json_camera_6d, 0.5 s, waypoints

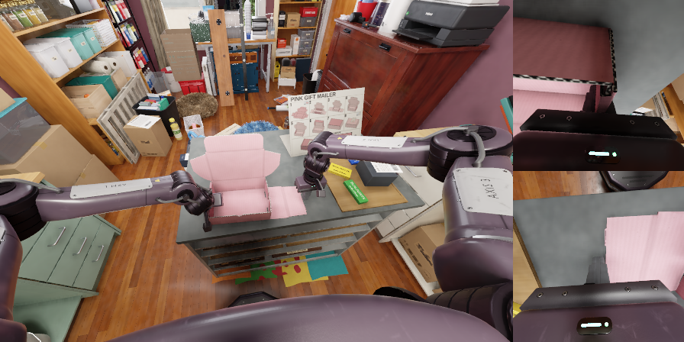R 212 112 743, 1 68 73, -98 14 -11, 0. L -185 124 715, -6 16 98, -99 8 -7, 9. Base. Head -9 49. Camera 647, 0 -66 -75
{"right": {"position": [0.212, 0.112, 0.743], "rotation": [0.176, 0.718, -0.673, -0.984, 0.136, -0.113], "gripper": 0.000}, "left": {"position": [-0.185, 0.124, 0.715], "rotation": [0.091, 0.984, -0.156, -0.994, 0.080, -0.075], "gripper": 0.009}, "base": [0.000, 0.000, 0.000], "head": [-0.148, 0.851]}

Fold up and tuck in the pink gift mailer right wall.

{"right": {"position": [0.202, 0.115, 0.742], "rotation": [0.168, 0.843, -0.512, -0.986, 0.134, -0.102], "gripper": 0.000}, "left": {"position": [-0.184, 0.127, 0.718], "rotation": [0.094, 0.985, -0.148, -0.993, 0.082, -0.084], "gripper": 0.007}, "base": [0.000, 0.000, -0.001], "head": [-0.148, 0.851]}
